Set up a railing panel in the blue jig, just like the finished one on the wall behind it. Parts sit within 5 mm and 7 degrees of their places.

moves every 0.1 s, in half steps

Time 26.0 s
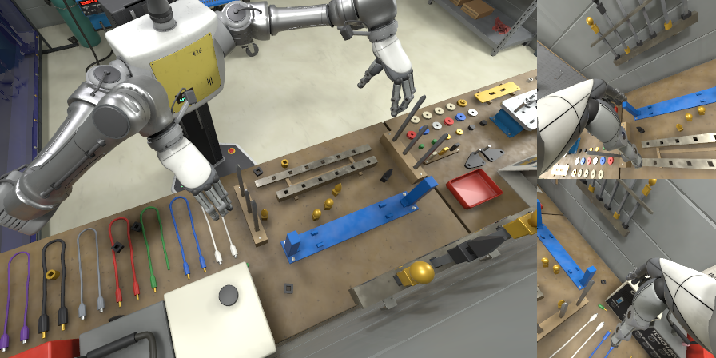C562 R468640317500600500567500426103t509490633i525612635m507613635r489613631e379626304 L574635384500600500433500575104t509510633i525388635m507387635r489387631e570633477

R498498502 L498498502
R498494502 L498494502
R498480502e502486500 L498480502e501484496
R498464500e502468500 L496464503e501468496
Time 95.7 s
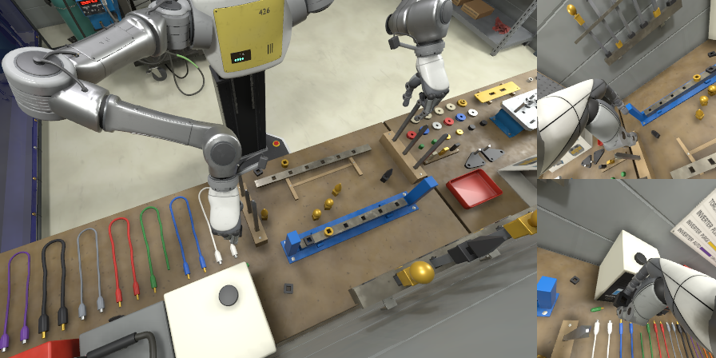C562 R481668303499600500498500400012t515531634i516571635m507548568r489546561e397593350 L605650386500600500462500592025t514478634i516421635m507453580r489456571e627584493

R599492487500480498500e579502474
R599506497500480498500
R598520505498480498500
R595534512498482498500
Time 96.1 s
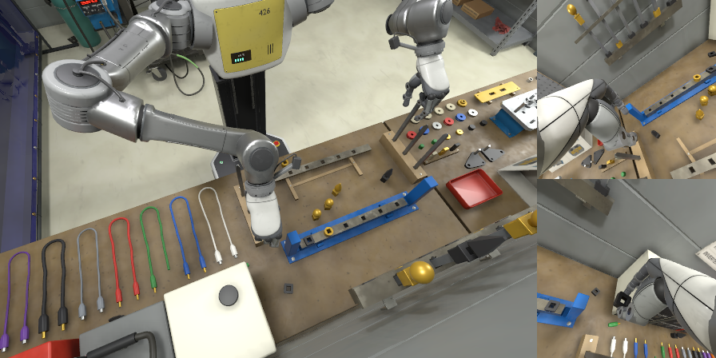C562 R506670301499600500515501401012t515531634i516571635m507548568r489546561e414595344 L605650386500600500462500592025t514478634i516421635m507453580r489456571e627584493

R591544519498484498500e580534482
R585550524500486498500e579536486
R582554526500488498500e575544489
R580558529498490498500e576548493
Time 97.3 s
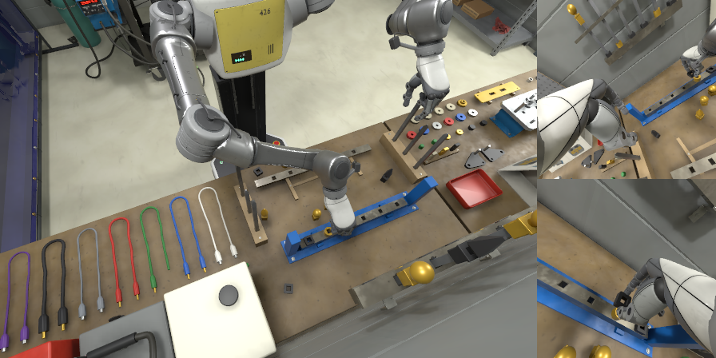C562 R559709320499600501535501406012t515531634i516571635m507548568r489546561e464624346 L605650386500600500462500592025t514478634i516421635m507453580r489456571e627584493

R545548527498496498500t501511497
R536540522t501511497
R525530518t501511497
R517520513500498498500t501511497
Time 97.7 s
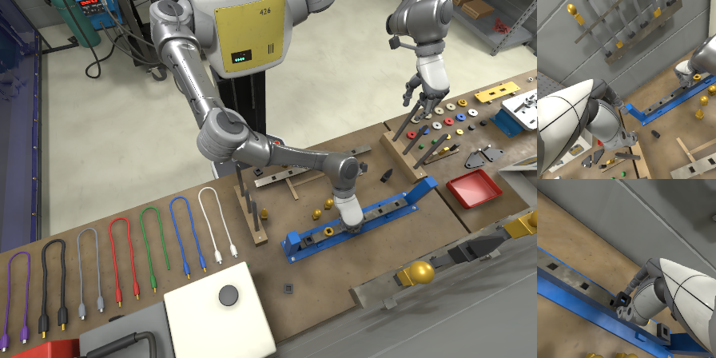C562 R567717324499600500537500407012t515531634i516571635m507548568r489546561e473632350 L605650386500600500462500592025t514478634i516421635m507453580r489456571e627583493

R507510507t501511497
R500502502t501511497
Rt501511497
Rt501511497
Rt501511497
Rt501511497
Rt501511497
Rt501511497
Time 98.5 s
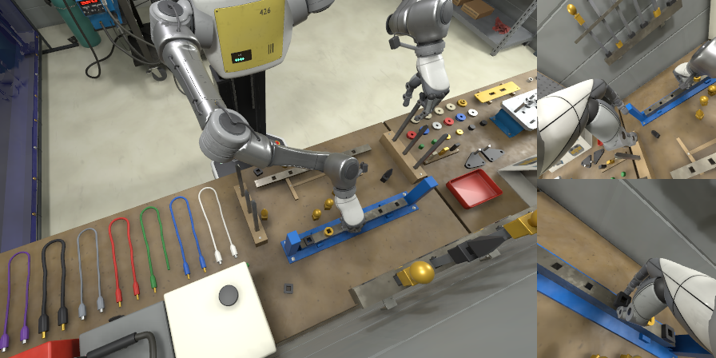C562 R568719324500600500538500407012t515531634i516571635m507548568r489546561e474634351 L605650386500600500462500592025t514478634i516421635m507453580r489456571e627583493

R494498501t501511497
Rt501511497
Rt501511497
R496496501t501511497
Rt501511497
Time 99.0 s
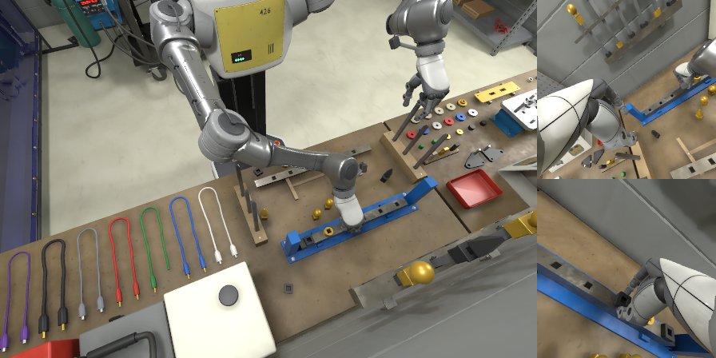C562 R567719324500600500538500407012t515531634i516571635m507548568r489546561e474634351 L605650386500600500462500592025t514478634i516421635m507453580r489456571e627583493

Rt501511497
R498498502t501511497
R501502504500502498500t501511497
R501506504t501511497
R500508502498502498500t501511497
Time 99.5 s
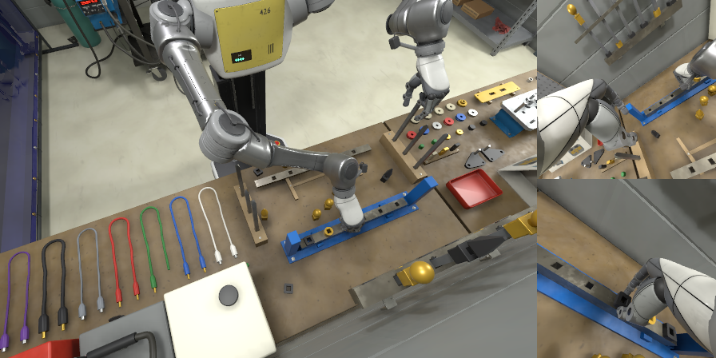C562 R568719325500600500537500407012t515531634i516571635m507548568r489546561e474635351 L605650386500600500462500592025t514478634i516421635m507453580r489456571e627584493

R498508502t501511497
R498506502t501511497
R498504502t501511497
Rt501511497
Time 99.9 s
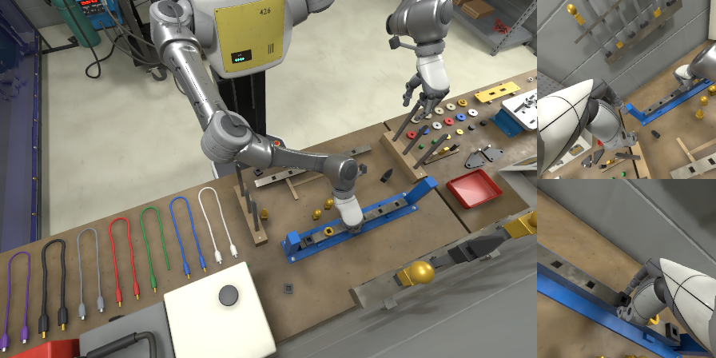C562 R568721325501600499536499407012t515531634i516571635m507548568r489546561e474636352 L605650386500600500462500592025t514478634i516421635m507453580r489456571e627583493

Rt501511497
Rt501511497
Rt501511497
Rt501511497
Rt500508498i501492498
Rt500503499i500497499
Rt500499500i500501500
hold
Rt500499500
Rt500499500i500501500
Rt499497500i500503500
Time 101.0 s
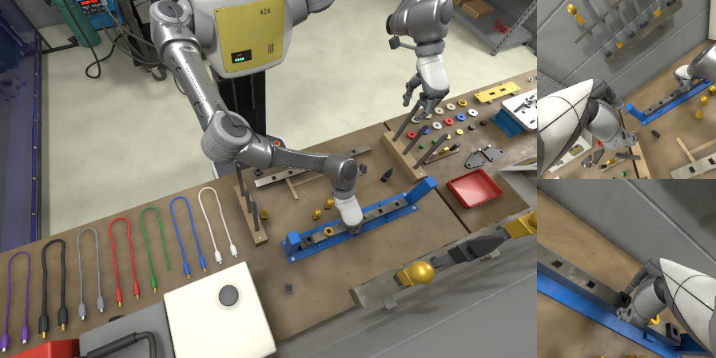C562 R568721325501600499536499407015t515529634i516573635m507548568r489546561e474636352 L605650386500600500462500592025t514478634i516421635m507453580r489456571e627583493

Rt499496500i500504500
Ri500503500m500499502r500499502
Rm500499506r500499506
Rt500498500m500498508r500499506
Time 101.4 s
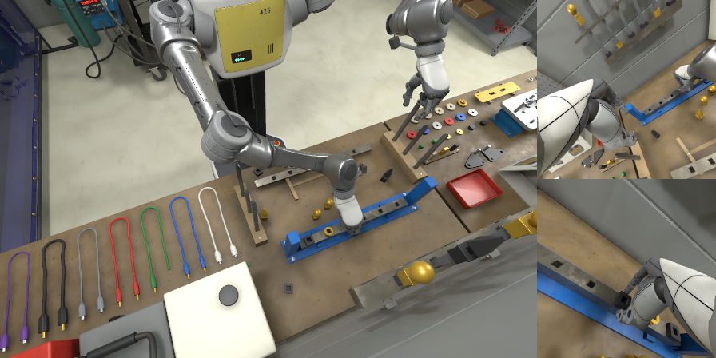C562 R568721325501600499536499407020t514525634i516577635m507547572r489545564e474636352 L605650386500600500462500592025t514478634i516421635m507453580r489456571e627583493

Rm500499508r500499506
R496494501m499500506r500499505
R496476501r500499504e502482498
R494454501e497468492
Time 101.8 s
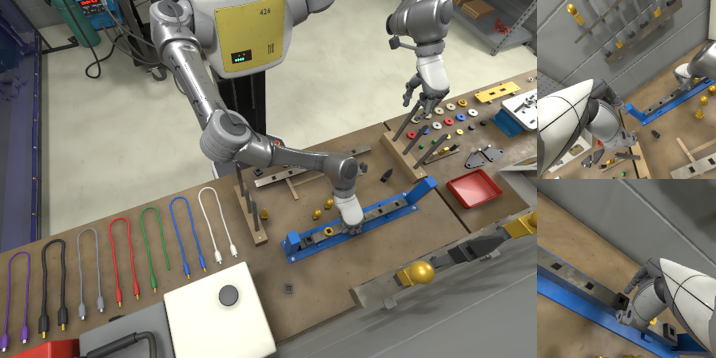C562 R568719324501600499536499407021t514524634i516577635m507547579r489544570e474634351 L605650386500600500462500592025t514478634i516421635m507453580r489456571e627584493

R486434502e483454487
R474422500e477444482 L494498499t500502500i500498500
R455416498m500500501e459436477 L484508489500504498500
R438416494 L472520477502508498500
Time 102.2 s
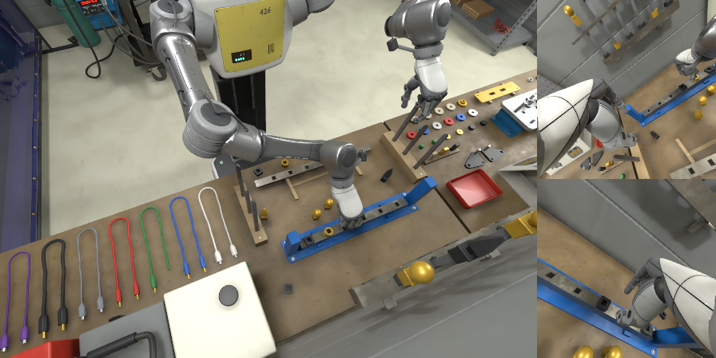C562 R561702324501600498536498407022t514524634i516578635m506546580r489544571e467622347 L603651384500600500464500593027t514479634i516419635m507453580r489456571e627583491

R426420493502498502500 L457532463501514496500
R420426494 L443542455501520494500
R418430494e424442485 L433550455501524492500
R416430496e425442491 L427554456501528492500
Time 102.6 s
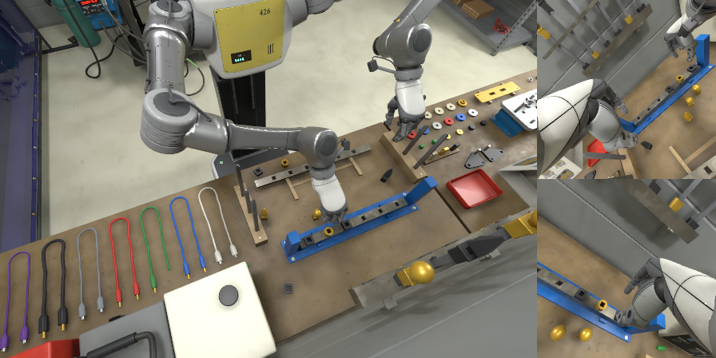C562 R544686323501600499537498407022t514524634i516578635m506546580r489544571e450610342 L591661374506600501479500598027t514479634i516419635m507453580r489456571e628584475

R415430499e418448494 L422556463501530492500
R413432499e419450500 L419554467500532490500
R411436499e414450505 L416554474498532490500
R411436499e415452511 L413556480499532492500
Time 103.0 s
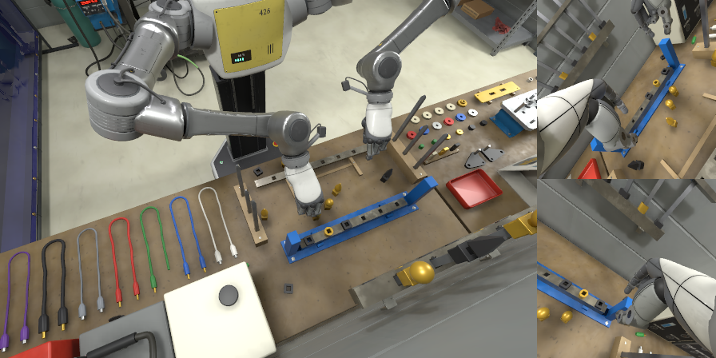C562 R526672323501600499537498407022t514524634i516578635m506546580r489544571e431598342 L574674368513599500502500600027t514479634i516419635m507453580r489456571e626588455

R409438500 L411556489499530492500
R409438502502498502500 L412556497498530490500e480540418
R409440502 L411554503497530492500e477540423
R407442502 L410552509497530492500
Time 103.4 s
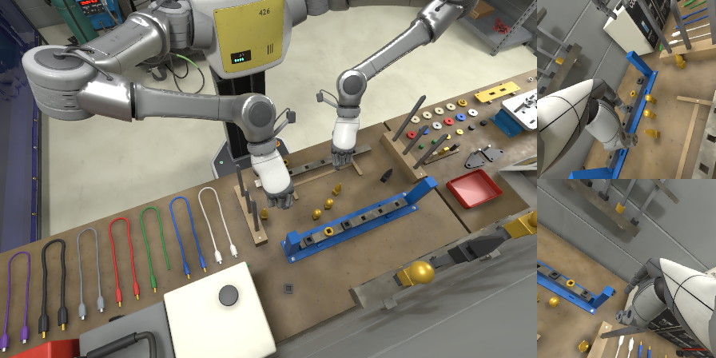C562 R506659323501600499538499407022t514524634i516578635m506546580r489544571e410589347 L555686367520598495525500597027t514479634i516419635m507453580r489456571e622596437

R405446502 L411552515497528492500
R405448502 L412550519497528492500
R403450503e411476550 L413550523497528492500
R401454503e412480556 L413550525497528492500
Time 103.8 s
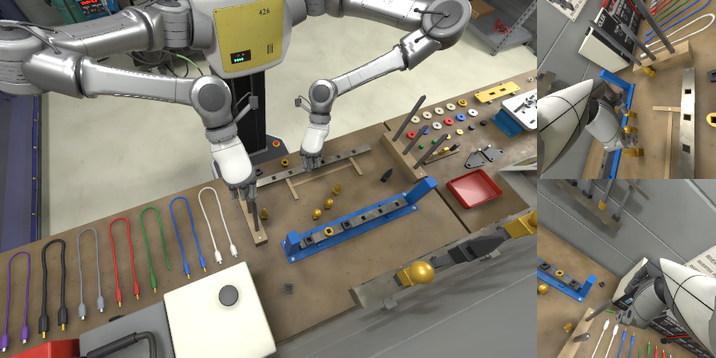C562 R486648323501600499538499407022t514524634i516578635m506546580r489544571e389584357 L536697370524596488545500589027t514479634i516419635m507453580r489456571e614608422

R401456503e413488560 L411548528497526494500
R401460503e418494563 L414548529495526495500
R407464502 L414548531495526495500
R413468503 L414548533495526495500e438556446
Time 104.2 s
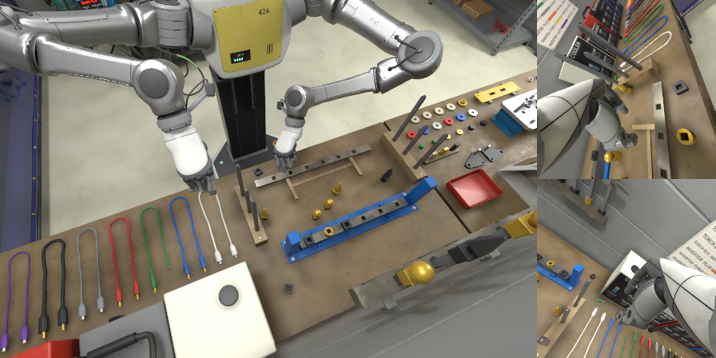C562 R467641323501600499538499407022t514524634i516578635m506546580r489544571e370582371 L519707375526595481560500580027t514479634i516419635m507453580r489456571e602622408

R427474502 L417546535495526495500e435552450
R441480502 L419544534495526495500e432554457
R458486503 L424542531495524495500e431552463
R472490503 L432538530495520497500e440548472
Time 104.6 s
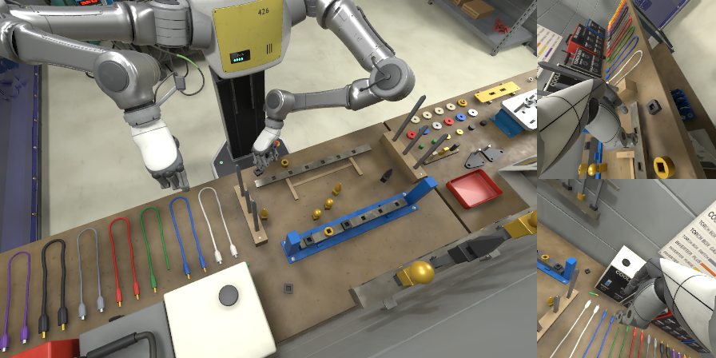C562 R453636323501600500538499407022t514524634i516578635m506546580r489544571e360584382 L499718383525592472575499566027t514479634i516419635m507453580r489456571e587633398

R486494502 L442530526496518499500e450540480
R498496502500500502500 L453524522496514499500e457532485
L466518516498510498500e470520489
L478512512498508498500e478510492
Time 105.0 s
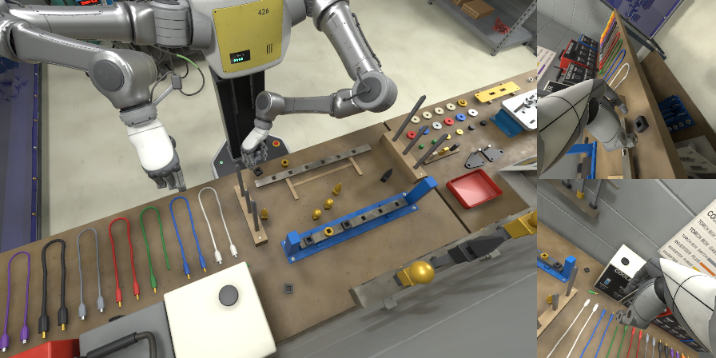C562 R452636323500600500538500407022t514524634i516578635m506546580r489544571e359584383 L490723386524591467581500558027t514479634i516419635m507453580r489456571e576641395

L489506508
hold
L500498502
hold
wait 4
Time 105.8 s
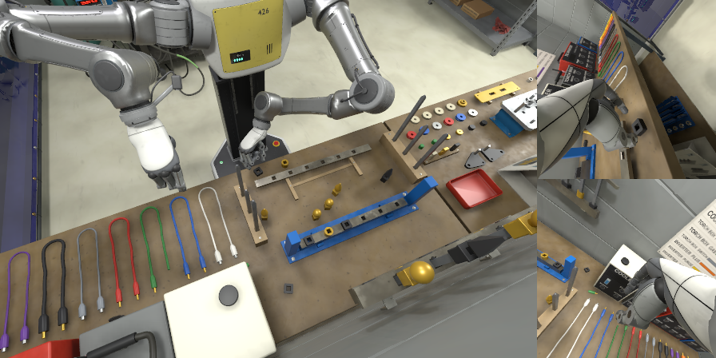C562 R451636323500600500538500407022t514524634i516578635m506546580r489544571e359584383 L489724387524591466582500558027t514479634i516419635m507453580r489456571e575641394

R505498505
hold
hold
hold
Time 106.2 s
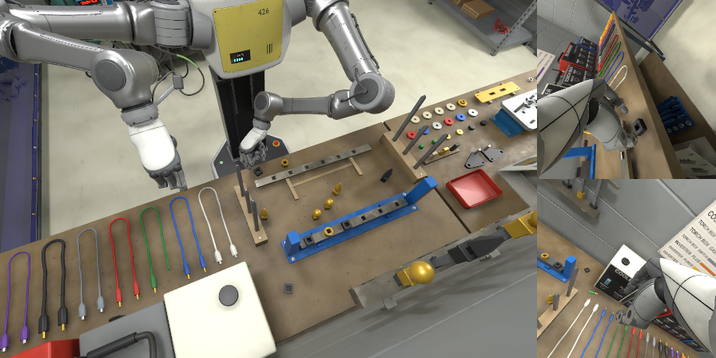C562 R452636323500600500538500407022t514524634i516578635m506546580r489544571e359584383 L489724387524591466582500558027t514479634i516419635m507453580r489456571e575641394

L502510502
L506520497
L507524495
L509524492
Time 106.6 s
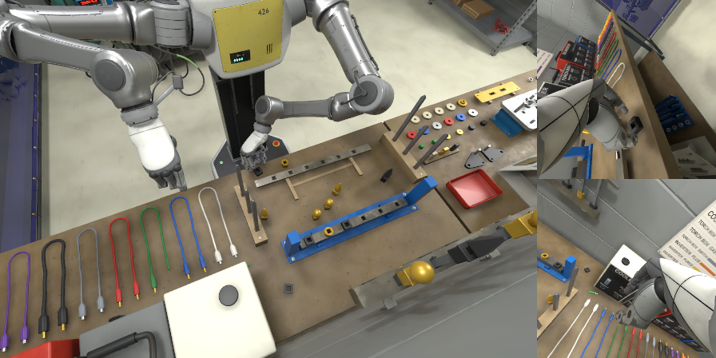C562 R452636323500600500538500407022t514524634i516578635m506546580r489544571e359584383 L490728386524591467582500557027t514479634i516419635m507453580r489456571e575644395

L507522493
L506518497t500498500i500501500
L506514497t501495500i500505500
L504510497t501492500i500508500
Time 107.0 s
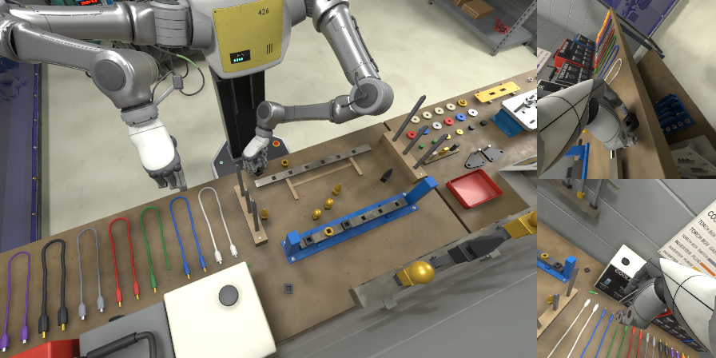C562 R452636323500600500538500407022t514524634i516578635m506546580r489544571e359584383 L491732384524591466582500558023t514476634i516422635m507453580r489456571e577647396

Lt502490500i500510500e498498498
Lt501490500i500511500
L502500502t500499500i501503500
Lt500497499i501506498m500500498r500500498
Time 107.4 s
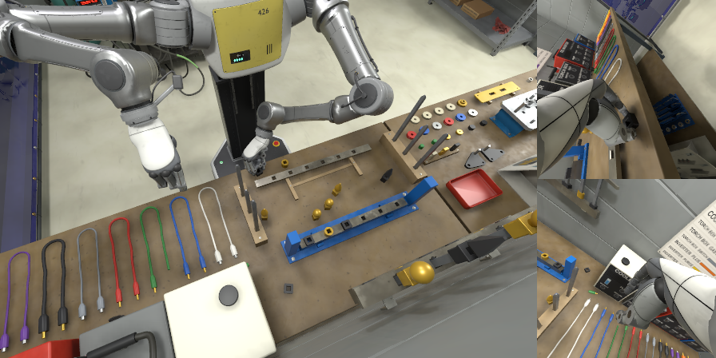C562 R452636323500600500538500407022t514524634i516578635m506546580r489544571e359584383 L491732384524591466582500557014t515471634i516428636m507453580r489456571e576647396

Lt500492497i502510497m500500496r500500497
Lt500490497r500500497
Lt501488497i501511497m500500497r500500497
Lt500489497m500500497r500500497
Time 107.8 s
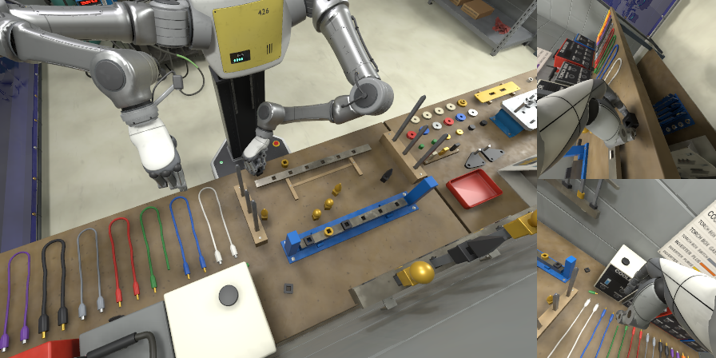C562 R452636323500600500538500407022t514524634i516578635m506546580r489544571e359584383 L491733384524591466582500557013t515469633i516429635m507453576r489456567e577647396

Lt500489498m500500497r500500497
Lt501489498m500500497r500499497
L502498502t500495499i501505499m500500497r500499497
L502482502500498500500t500496499m500500497
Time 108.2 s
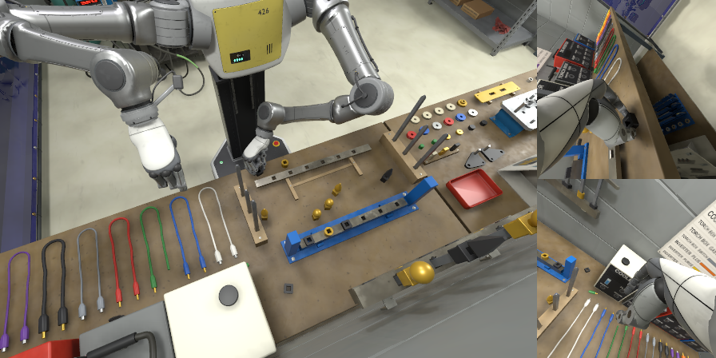C562 R452636323500600500538500407022t514524634i516578635m506546580r489544571e359584383 L491732384524591467582500558013t515470634i516429635m507453572r489455563e577647396

L506462501t500496499i501504499m500499498r500499499
L522448500500494500500t500496499e524456498
R501496504 L542442497500490500500t500495499i500505499r500500501e535446504
L565444491500484500500t500494499i500506499e554446517
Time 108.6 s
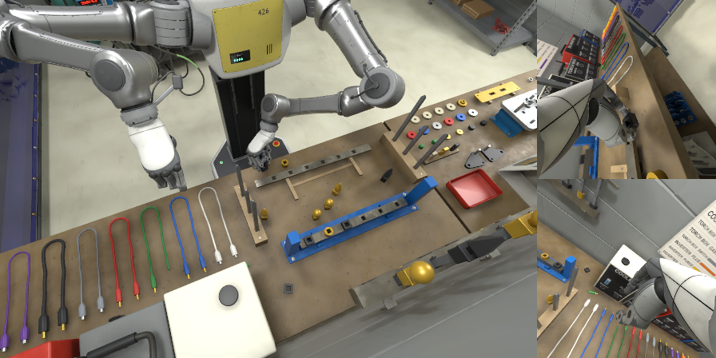C562 R452636323500600500538500407022t514524634i516578635m506546580r489544571e359584383 L498721383525591468578500562014t515470634i516428635m507452570r489455563e581639396

L583450486500480500500t501492498i501508498m500500499r500500499e566448529
L593458484500476500500t500491498i501509498r500499498e571448536
L595464484500474500500t501490498i502510498m500499498e570454543
L597468483500474498500t501489497i502511497r500499499e567458547
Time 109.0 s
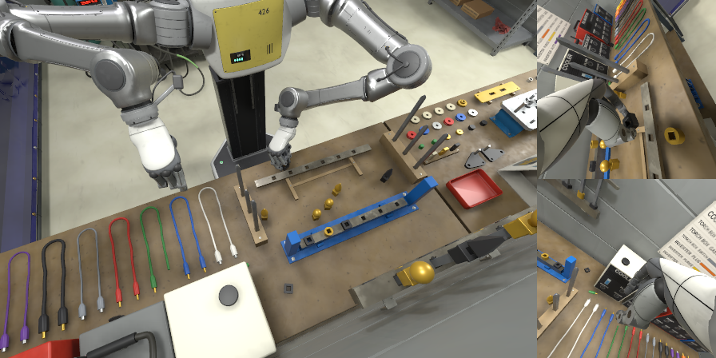C562 R452636323500600500538500407022t514524634i516578635m506546580r489544571e359584383 L518713379530592474566500575013t515469634i517429635m507451569r489454561e597628404

L597472483500474498500t501489497r500499499e561462550
L596474481500474498500t501488497i501512497e555458549
L596476479498472500500t501488497e549458550
L599480477498470500500
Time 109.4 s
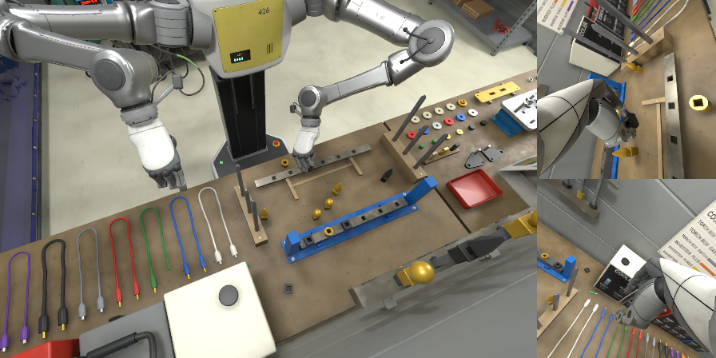C562 R452636323500600500538500407022t514524634i516578635m506546580r489544571e359584383 L539707374535592480549501587013t515469634i516429635m507451568r489453561e610619416

L599484477500470498500
L599484475500470498500
L599484473500468498500t501488497e528472542
L598490471500468500500t501488497e520472535
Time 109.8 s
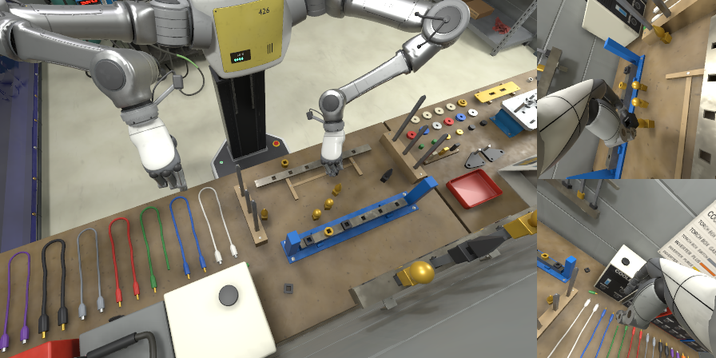C562 R452636323500600500538500407022t514524634i516578635m506546580r489544571e359584383 L561705368539591489527500596013t515469634i516429635m507451568r489453561e618613427

L596492469500466500500t501488497
L596496467500466498500t501488497
L597500465500466498500t501488497
L595506465498466498500t501488497e503496506
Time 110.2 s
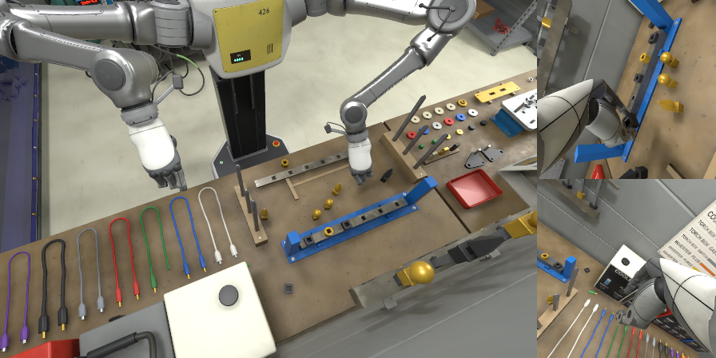C562 R452636323500600500538500407022t514524634i516578635m506546580r489544571e359584383 L583705360540592500501500600013t515469634i516429635m507451568r489453561e622610433

L595512463498466498500t501488497
L591520460500468500500t501488497
L587528461500470500500t501488497
L581532462498472498500t501488497
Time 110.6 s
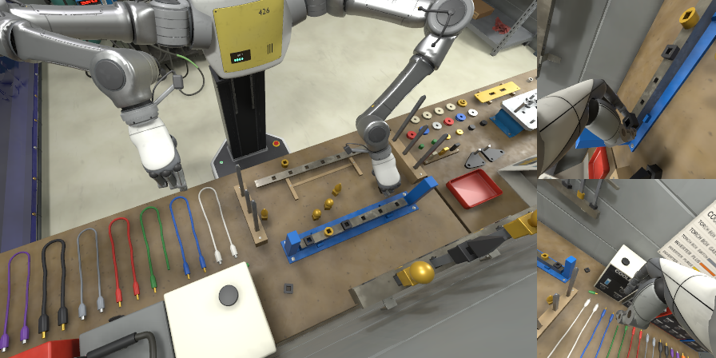C562 R452636323500600500538500407022t514524634i516578635m506546580r489544571e359584383 L603710352539592510477499597013t515469634i516429635m507451568r489453561e622612432

L571532465498476498500t501488497e488526476
L556530472500482498500t501488497
L545526476500488498500t501488497
L529522483498492498500t501488497
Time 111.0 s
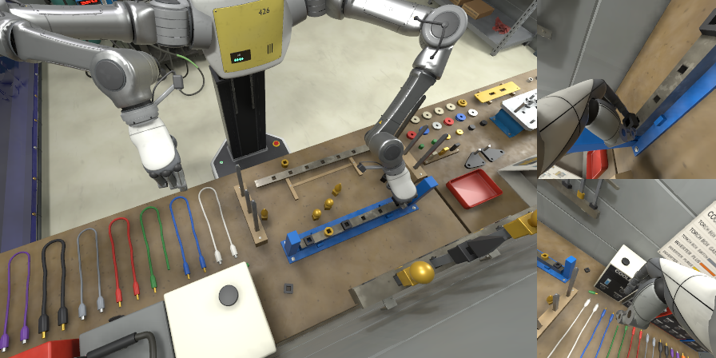C562 R452636323500600500538500407022t514524634i516578635m506546580r489544571e359584383 L615717345537591515464499593013t515469634i516429635m507451568r489453561e619617428

L521516490498494498500t501488497
L510508496t501488497
Lt501488497
Lt501488497
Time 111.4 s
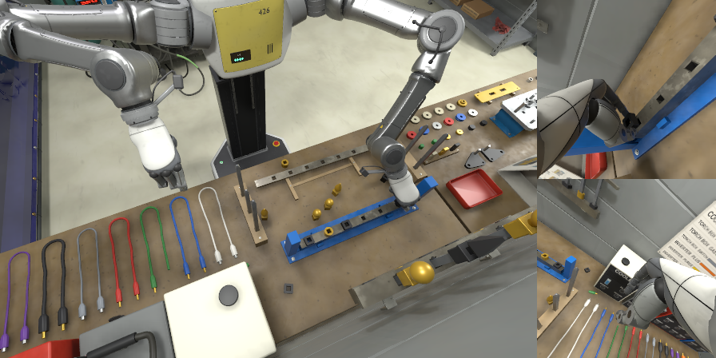C562 R452636323500600500538500407022t514524634i516578635m506546580r489544571e359584383 L617718344538591515463500593013t515469634i516429635m507451568r489453561e619619427

Lt501488497
Lt501488497
Lt501488497
Lt501488497
Lt500488497
Lt500488497
L498498502t500488497
Lt500488497
Lt500488497
Lt500488497
Lt500488497
L500500502t500488497
L498502500498500500500t500488497
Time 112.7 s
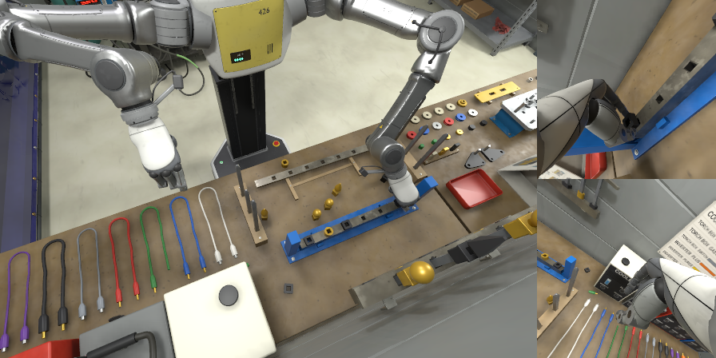C562 R452636323500600500538500407022t514524634i516578635m506546580r489544571e359584383 L616719344538591515463500593013t515469634i516429635m507451568r489453561e619619427

L498506500496502501500t500488497
L498508502t500488497
L500508502t500488497
L500508502t500488497
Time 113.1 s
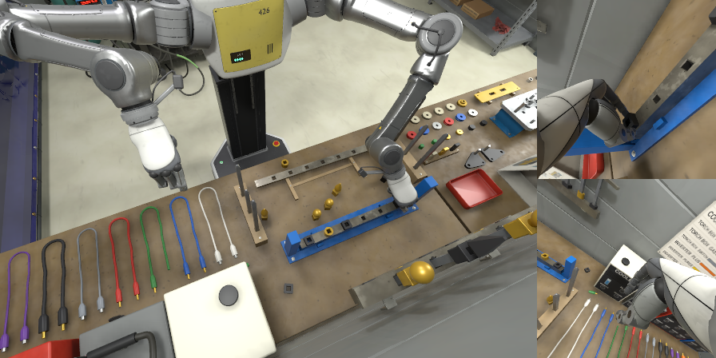C562 R452636323500600500538500407022t514524634i516578635m506546580r489544571e359584383 L616721344538592513464501593013t515469634i516429635m507451568r489453561e619621427

Lt500488497
L498500502t500488497
Lt500488497
Lt500488497
L500500502t500488497
Lt500494499i501506499
Lt500499500i500499500
Lt500501500
hold
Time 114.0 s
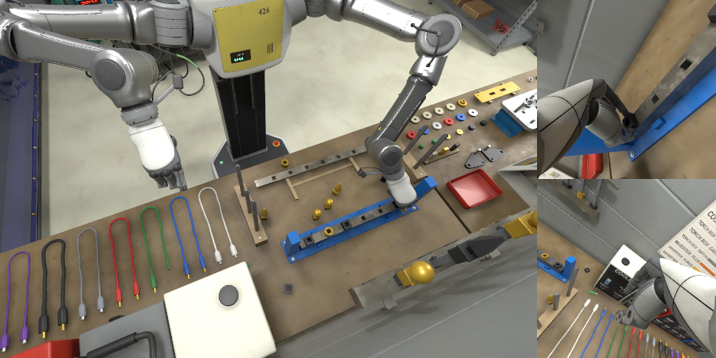C562 R452636323500600500538500407022t514524634i516578635m506546580r489544571e359584383 L616721344538592513464501593016t515471634i516427635m507451568r489453561e619622427

Lt500501500i500499500
Lt500501500
Lt499505500i500495500m500500501r500500501
Lm500501505r500502505
Lm500502508r500501506
